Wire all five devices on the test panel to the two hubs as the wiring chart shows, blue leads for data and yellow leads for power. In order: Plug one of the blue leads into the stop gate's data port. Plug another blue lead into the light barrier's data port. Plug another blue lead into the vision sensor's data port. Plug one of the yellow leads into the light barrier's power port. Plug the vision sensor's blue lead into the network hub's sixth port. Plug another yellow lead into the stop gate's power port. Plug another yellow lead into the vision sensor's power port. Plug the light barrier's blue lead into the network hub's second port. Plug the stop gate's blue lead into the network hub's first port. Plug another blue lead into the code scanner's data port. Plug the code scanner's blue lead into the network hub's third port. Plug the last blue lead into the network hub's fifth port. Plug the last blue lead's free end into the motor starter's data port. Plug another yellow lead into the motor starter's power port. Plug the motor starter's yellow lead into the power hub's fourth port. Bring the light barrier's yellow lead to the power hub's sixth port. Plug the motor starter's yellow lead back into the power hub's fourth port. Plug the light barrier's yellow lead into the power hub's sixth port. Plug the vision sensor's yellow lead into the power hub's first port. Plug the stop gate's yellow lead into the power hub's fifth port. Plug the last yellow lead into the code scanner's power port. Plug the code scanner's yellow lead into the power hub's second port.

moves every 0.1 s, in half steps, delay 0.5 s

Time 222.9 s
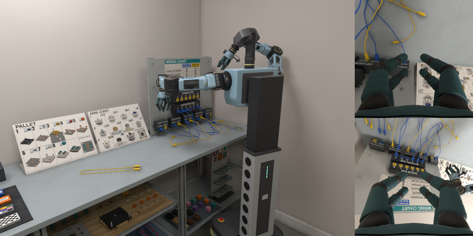C515 R583517713448581526456500410025t519480631i519520631m481520631r481480631e685495711 L470590674501600500435500424024t518520631i519480631m481480631r481520631e489537601

B508498535
B505499525
B503500514
hold
hold
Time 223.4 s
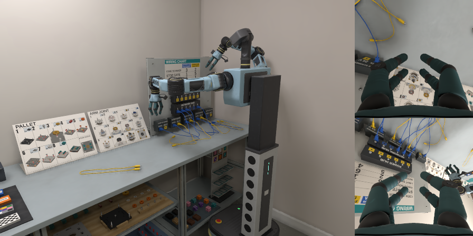C515 R560517709443581513478500402025t519480631i519520631m481520631r481480631e659495731 L459590645501600500455500411024t518520631i519480631m481480631r481520631e496537578

hold
hold
hold
hold
hold
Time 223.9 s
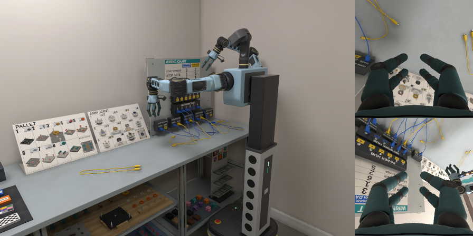C515 R554517707442581509484500401025t519480631i519520631m481520631r481480631e649495737 L457590636501600500461500408024t518520631i519480631m481480631r481520631e499537570

hold
R515518506500502498500
R524540512499504494500
R535568519498508490500
R544590523498510488500
R553614528498512486500e540538520
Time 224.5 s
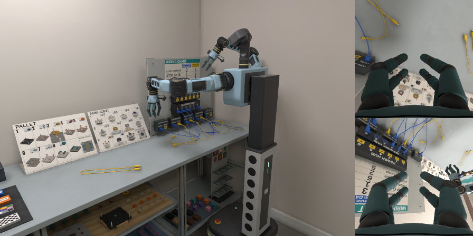C515 R554517707442581509484500401025t519480631i519520631m481520631r481480631e649495737 L457590636501600500461500408024t518520631i519480631m481480631r481520631e499537571

R560632533495514483500e542544520
R560640543494516477500e536548521
R555640554491518471500e522550521
R546632574488522463500e507546519
R541622593485524458500
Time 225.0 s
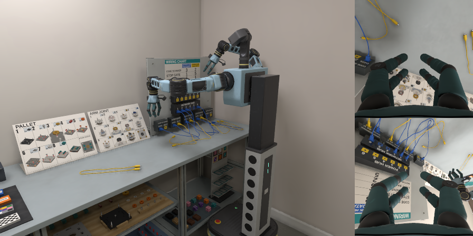C515 R558526710446583511481500402025t519480631i519520631m481520631r481480631e652498739 L457590636501600500461500408024t518520631i519480631m481480631r481520631e499537571

R530604615482526452500
R525590630482528448500
R523592632483528454500
R526604627484528462500e460534514
R529618617488528476500e470540513
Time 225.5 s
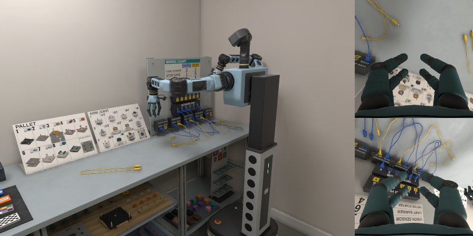C515 R569555720462592512469500405025t519480631i519520631m481520631r481480631e659508744 L458590636501600500461500408024t518520631i519480631m481480631r481520631e499537570

R531628608491528483500
R532634600496526490500
R531640592499526496500
R528642585502526500500
R525642579504524501500e476556504
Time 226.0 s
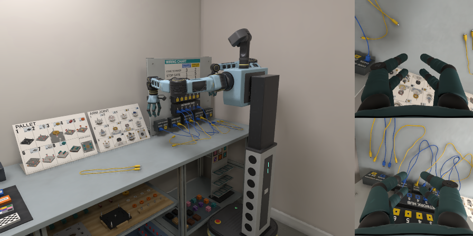C515 R575576745496600502451499413025t519480631i519520631m481520631r481480631e653516747 L457590637501600500461500408024t518520631i519480631m481480631r481520631e499537570

R523634571505522503500
R520624564505518503500
R516608552505516503500
R513594541505512503500
R510576527505508503500
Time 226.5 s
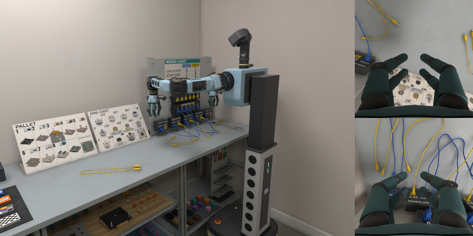C515 R581604765504600496436499424025t519480631i519520631m481520631r481480631e649528749 L458590637501600500461500408024t518520631i519480631m481480631r481520631e499537570

R507560517504506501500
R503536508
R500518502502502502500
R500504500
hold
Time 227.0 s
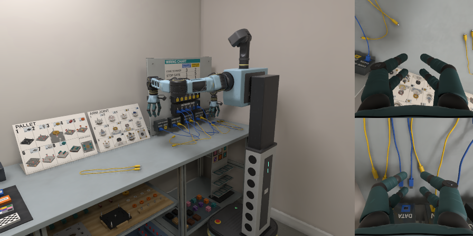C515 R585630778503600497426500433025t519480631i519520631m481520631r481480631e643540749 L458590637501600500461500408024t518520631i519480631m481480631r481520631e499537570

hold
hold
hold
R500498500
hold
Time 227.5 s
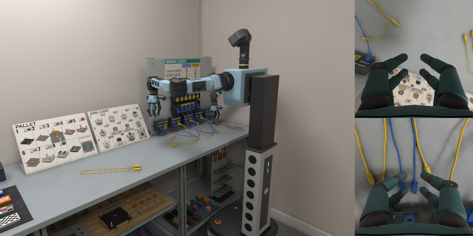C515 R585638780502600498424501435025t519480631i519520631m481520631r481480631e641545749 L457590636501600500461500408024t518520631i519480631m481480631r481520631e499537570

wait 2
R492514503
R487530508500502500500
R483542509
R487546508
R493540505e461528486
R499530504e472522488
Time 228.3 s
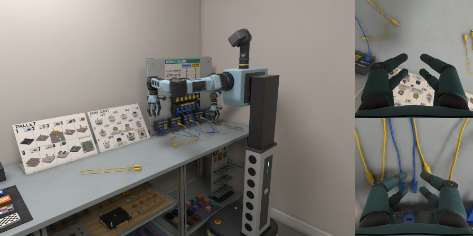C515 R585638780502600498424501435025t519480631i519520631m481520631r481480631e641545749 L458590637501600500461500408024t518520631i519480631m481480631r481520631e499537570

R502516502
hold
hold
hold
hold
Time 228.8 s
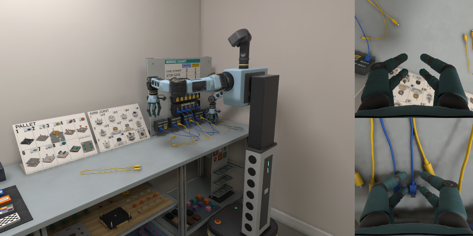C515 R582647782503600498424500435025t519480631i519520631m481520631r481480631e632552746 L457590637501600500461500408024t518520631i519480631m481480631r481520631e499537570

Rt500505500i500495500m500495500r500505500
R502500498
R502502498t500505500m500495500r500505500
Rt500505500i500495500m500495500r500505500
Rt500505500m500495500r500505500
Rt500505500i500496500m500499500r500499500
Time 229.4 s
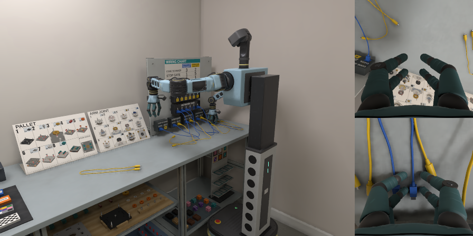C515 R582648782502600498424501435025t519480631i519520631m481520631r481480631e632553745 L457590636501600500461500408024t518520631i519480631m481480631r481520631e499537570

R504502499t500505500i500495500r500499500
Rt500505500m500500499
Rt500505500i500495500
Rt500505500i500495500
Rt500505500i500495500
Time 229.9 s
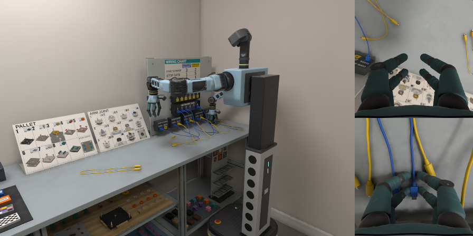C515 R582648782502600498424501435010t519488631i519514631m481515631r481485631e632553745 L457590636501600500461500408024t518520631i519480631m481480631r481520631e499537570

Rt500506499i500494499
Ri500493499m500500501
Ri500492499
hold
Rt500513493i500482490m500484493r500516493
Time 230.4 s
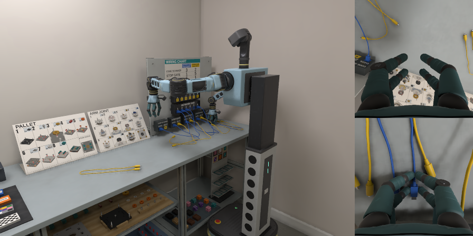C515 R582648782502600498424501435000t519494632i519509631m481516631r481485631e632553745 L457590636501600500461500408024t518520631i519480631m481480631r481520631e499537570

Rt500523486i500468478m500470483r500531483
Rt500530479i500459466m500461473r500539473
hold
hold
Rr500537474
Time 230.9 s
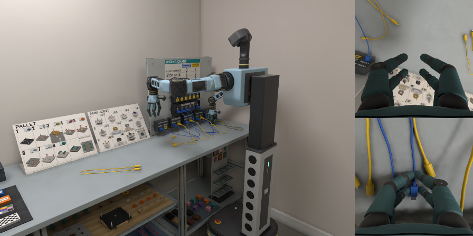C515 R582648782502600498424501435000t519495633i519508633m481516632r481484631e632553745 L457590636501600500461500408024t518520631i519480631m481480631r481520631e499537570

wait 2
R504480497
R504456497
R503424493
R502400488
R500376476500500502500e549420516
R496360464
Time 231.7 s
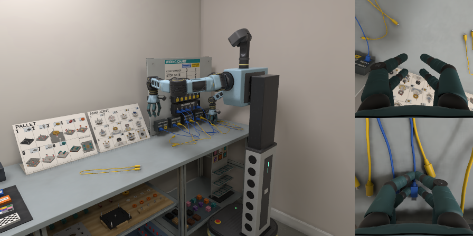C515 R582648782502600498424501435000t519497631i519506632m481513630r481488630e632553745 L457590636501600500461500408024t518520631i519480631m481480631r481520631e499537570

R490352447500498502500
R479354430
R466362416500498500500e518434497
R455372408500498500500e497440494
R440394400502498500500e470450493
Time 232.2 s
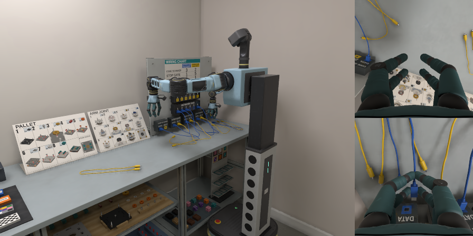C515 R582630780501600499424500435000t519497631i519506632m481513630r481488630e639543749 L458590637501600500461500408024t518520631i519480631m481480631r481520631e499537570

R425420398500498502500e448458490
R411466413500498502500
R409510435500498502500
R418542466
R436560492500498502500
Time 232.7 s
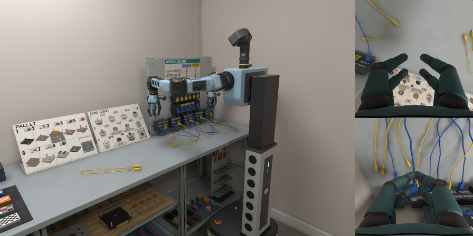C515 R575602764500600501424500435000t519497631i519507632m481513630r481488630e647527749 L458590636501600500461500408024t518520631i519480631m481480631r481520631e499537570

R455560509
R472550515
R485532510
R495516505
hold
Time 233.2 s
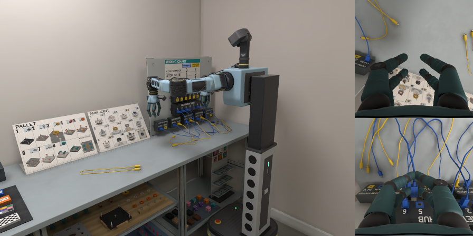C515 R557599750500600502425501434000t519498631i519507632m481513630r481488630e633524747 L457590636501600500461500408024t518520631i519480631m481480631r481520631e499537570

hold
hold
hold
hold
R504498501
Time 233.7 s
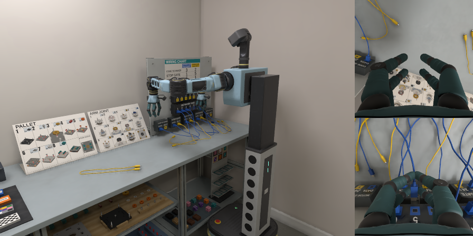C515 R552607752499600502426500433000t519498631i519507632m481513630r481488630e625530746 L457590636501600500461500408024t518520631i519480631m481480631r481520631e499537570

hold
hold
hold
R504500499
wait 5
R491496509495498497500
R481494519493496493500
R474494526491496491500
R472496529493498493500
R478496526
R483496519
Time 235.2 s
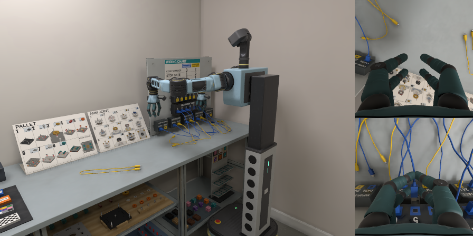C515 R552607753499600502426500433000t519498631i519507632m481513630r481488630e625530746 L457590636501600500461500408024t518520631i519480631m481480631r481520631e499537570

R492496511500498500500
R499498504
hold
hold
hold
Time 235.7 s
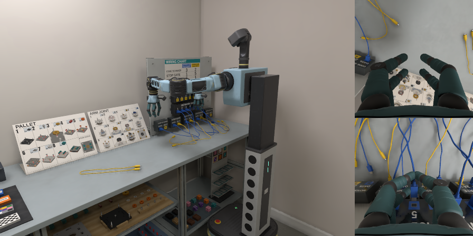C515 R547607758504600496427500432000t519498631i519507632m481513630r481488630e616533742 L457590637501600500461500408024t518520631i519480631m481480631r481520631e499537570

hold
hold
R502498502
R499498506
R495498509502500502500
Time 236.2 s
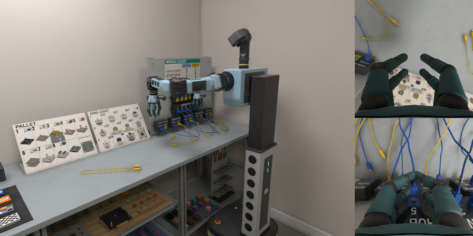C515 R545606759504600496427501431000t519498631i519507632m481513630r481488630e614534741 L457590636501600500461500408024t518520631i519480631m481480631r481520631e499537570

R495498509505500503500
R495498509507502507500e498492498 Le499502504
R497498509507500509500
R497498509510500511500
R496498511509500509500
R494498511507500507500
R492498511
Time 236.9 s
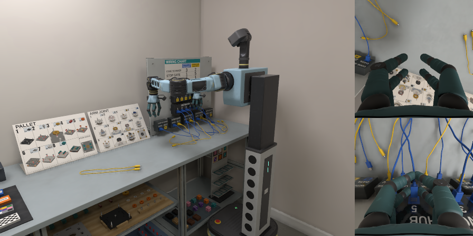C515 R544606760504600497427501431000t519498631i519507632m481513630r481488630e613535740 L457590636501600500461500408024t518520631i519480631m481480631r481520631e499537570

R490498514
R488498516
hold
R494498511
hold
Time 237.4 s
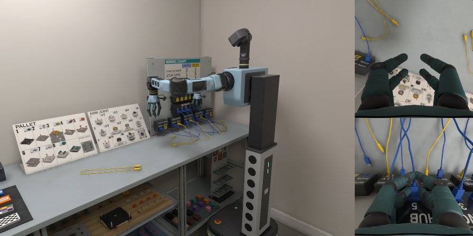C515 R543607761498600503427501431000t519498631i519507632m481513631r481488630e615533741 L458590636501600500461500408024t518520631i519480631m481480631r481520631e499537570

hold
hold
R501502504500500500500
hold
hold
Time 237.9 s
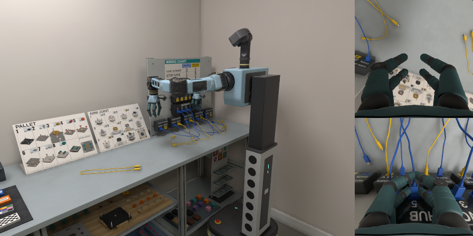C515 R542607762498600503427501431000t519498631i519507632m481513631r481488630e613534740 L458590636500600500461500408024t518520631i519480631m481480631r481520631e499537571

hold
Rt500527482i500460468m500463475r500537475
R495500507502500502500t500518488i500470478m500471483r500528483
R491498509503500504500t500498497i500493493m500490495r500509495
R492498511t500484500i500511498m500505500r500494500
Rt500482501i500514500m500508501r500492501
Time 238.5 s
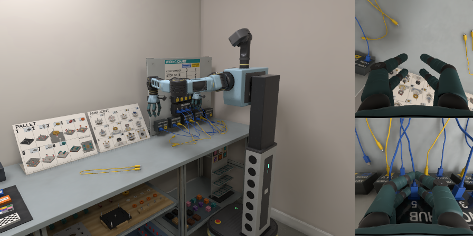C515 R542607762498600503427501431000t519498631i519507632m481513630r481488630e613534740 L458590636501600500461500408024t518520631i519480631m481480631r481520631e499537571

Rt500484501m500508501r500492501
Rt500494500r500494501
Rt500499500m500501500r500494501
Rt500502500i500501500
R502496502
R504492499
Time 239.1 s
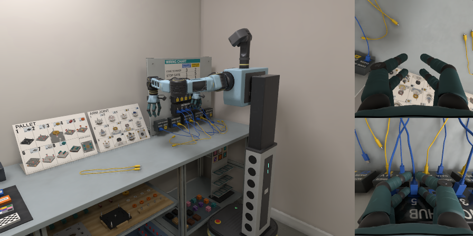C515 R541607764497600504427500431012t519485631i519513630m481517631r481483630e613534740 L457590636501600500461500408024t518520631i519480631m481480631r481520631e499537571

R510476496
R517456491r500499500
R535432488
R557418489500498498500r500502500
R588422504498496498500r500503500e583446527
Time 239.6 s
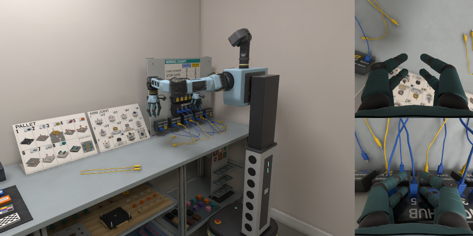C515 R541607764496600504427500431024t519480631i519520631m481521631r481478631e613534741 L457590636501600500461500408024t518520631i519480631m481480631r481520631e499537570

R617440522497494496500e600458529
R635474547495494497500e612480527
R641510569495492495500e607504522
R631542587495492495500
R616564593495492495500
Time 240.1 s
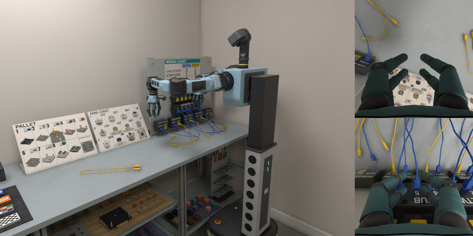C515 R549594762497600505428501431024t519480631i519520631m481521631r481478631e624525745 L457590636501600500461500408024t518520631i519480631m481480631r481520631e499537570

R595576590495492495500
R578580581497492496500
R559578566499492496500
R547572551500494498500
R534562537500494498500
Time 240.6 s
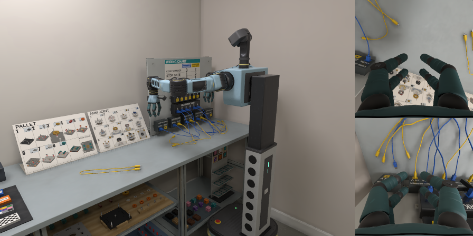C515 R573594774498600502431500427024t519480631i519520631m481521631r481480631e642524749 L458590637501600500461500408024t518520631i519480631m481480631r481520631e499537570

R527550528e482522501
R515532518
R507516509
hold
hold
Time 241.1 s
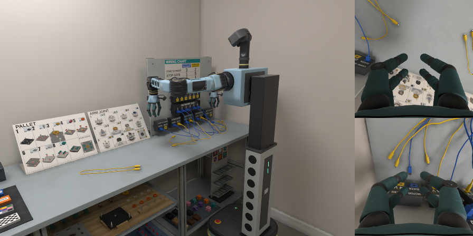C515 R587610789501600499435500424024t519480631i519520631m481520631r481480631e647533750 L458590637501600500461500408024t518520631i519480631m481480631r481520631e499537570

hold
hold
hold
R502498498
R501498496
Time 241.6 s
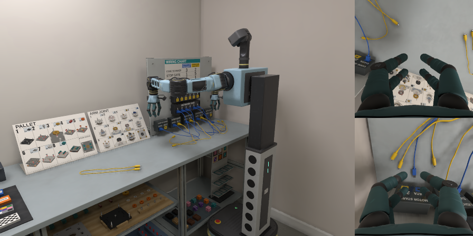C515 R589616793501600499436500423024t519480631i519520631m481520631r481480631e645536750 L458590636501600500461500408024t518520631i519480631m481480631r481520631e499537570

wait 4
R504508499e496512499 L502508500e499510504
R504522497e494526499 L502522500e496526503
R504542497e494542499 L502542500e499542504
R502556498e492552499 L502554500e498548502
R502552500e492552499 L502552498e498546502
R502546500e494546499 L504546497e498542502
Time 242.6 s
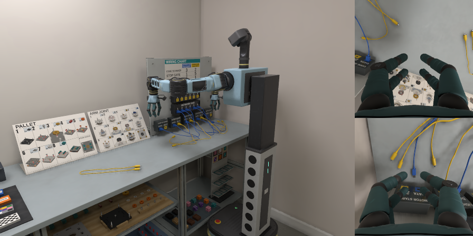C515 R589616792501600499436500423024t519480631i519520631m481520631r481480631e645536750 L458590637501600500461500408024t518520631i519480631m481480631r481520631e499537570

R502536500e496540501 L504536497e498540502
R502538498e496542501 L504538497e499542504
R502540498e496544501 L502540500e499544504
R502542498e496546501 L502542500e497546505
R502546500e496550499 L502546500e499550504
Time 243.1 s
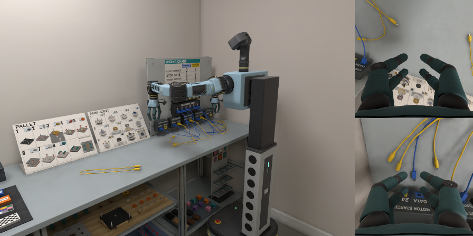C515 R589624792501600499436500423024t519480631i519520631m481520631r481480631e645543750 L457598637501600500461500408024t518520631i519480631m481480631r481520631e499544570

R502544500e496550501 L502544500e498550502
R504534499e498544500 L502534498e498548502
R504518497
hold
hold
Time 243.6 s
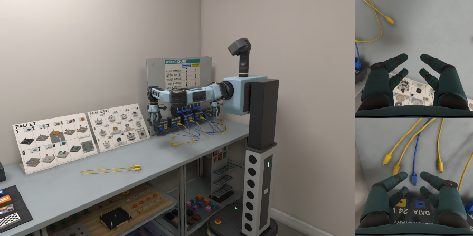C515 R589633792501600499436500423024t519480631i519520631m481520631r481480631e645552750 L458607637501600500461500408024t518520631i519480631m481480631r481520631e499553570

hold
R503484495500500498500
R507470493
R511470492498498498500
R511484490498498498500
